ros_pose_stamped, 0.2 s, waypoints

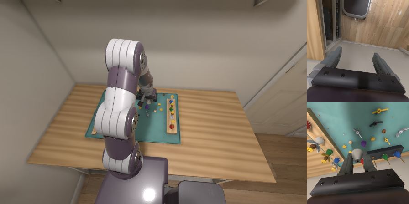R 9 -574 962, -3 -23 -97, 99 -13 0, 31. L 403 88 1075, 0 0 -100, 0 100 0, 94. Base. Head -86 52. Camera -54 -77 1590, 4 -61 -79, -100 -7 0
right_pose: {position: {x: 0.0095, y: -0.5741, z: 0.9620}, orientation: {x: 0.745, y: 0.656, z: -0.088, w: 0.078}}
right_gripper: {position: 0.0310}
left_pose: {position: {x: 0.4033, y: 0.0875, z: 1.0747}, orientation: {x: 0.000, y: -1.000, z: 0.000, w: 0.000}}
left_gripper: {position: 0.0940}
base: {forward: 0.0000, left: 0.0000, turn_left: 0.000}
head: {pan: -1.499, tilt: 0.909}

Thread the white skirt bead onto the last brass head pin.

right_pose: {position: {x: 0.0232, y: -0.6112, z: 0.9609}, orientation: {x: 0.733, y: 0.669, z: -0.089, w: 0.083}}
right_gripper: {position: 0.0283}
left_pose: {position: {x: 0.4034, y: 0.0876, z: 1.0747}, orientation: {x: 0.000, y: -1.000, z: -0.001, w: 0.001}}
head: {pan: -1.497, tilt: 0.909}
